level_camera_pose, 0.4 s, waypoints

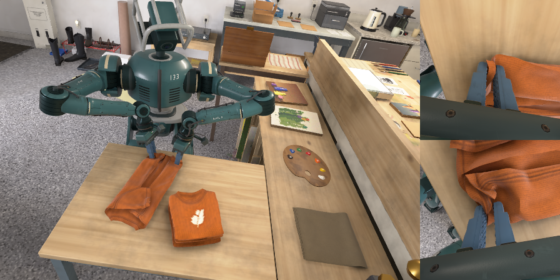R -159 786 880, 25 95 -19, -29 -12 -95, 12. L -45 786 853, -16 98 -7, -29 -12 -95, 11. Base. Camera 802, 7 61 79, 99 -12 0
R460696470525595481471488405012 L489697463484598493471488405011 B500500500

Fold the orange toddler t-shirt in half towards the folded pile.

R460696468525595481471488405003 L488697462484599493471489405008
